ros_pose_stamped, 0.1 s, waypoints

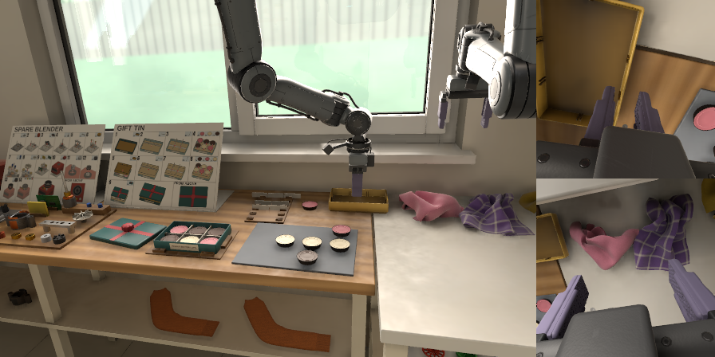R 362 -263 274, 18 0 -98, 0 -100 1, 94. L 358 6 75, 0 1 -100, -100 -2 0, 26. Base. Camera -700 4 488, 91 24 -33, 23 -97 -6
right_pose: {position: {x: 0.3621, y: -0.2630, z: 0.2745}, orientation: {x: 0.996, y: 0.002, z: 0.088, w: 0.003}}
right_gripper: {position: 0.0940}
left_pose: {position: {x: 0.3579, y: 0.0058, z: 0.0752}, orientation: {x: -0.714, y: 0.700, z: 0.002, w: 0.002}}
left_gripper: {position: 0.0258}
base: {forward: 0.0000, left: 0.0000, turn_left: 0.000}

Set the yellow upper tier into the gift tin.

right_pose: {position: {x: 0.3613, y: -0.2623, z: 0.2740}, orientation: {x: 0.996, y: 0.002, z: 0.088, w: 0.001}}
left_pose: {position: {x: 0.3589, y: 0.0017, z: 0.0719}, orientation: {x: -0.705, y: 0.709, z: 0.001, w: 0.001}}
base: {forward: -0.0001, left: 0.0001, turn_left: 0.000}
